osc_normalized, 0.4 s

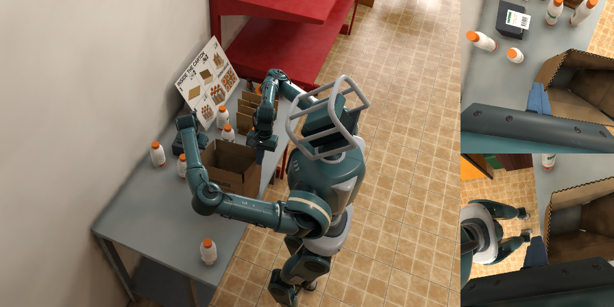R 276 -15 1167, -3 25 -97, 100 7 -1, 0. L 522 32 1173, 2 -25 -97, -100 -7 0, 0. Base. Camera -14 929 2432, 25 -58 -78, -92 -39 -1

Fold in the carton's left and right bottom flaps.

[0.010, 0.025, -0.055, 0.000, 0.000, 0.000, 1.00, -0.016, -0.088, -0.100, 0.000, 0.000, 0.000, 1.00, 0.000, 0.000, 0.000]
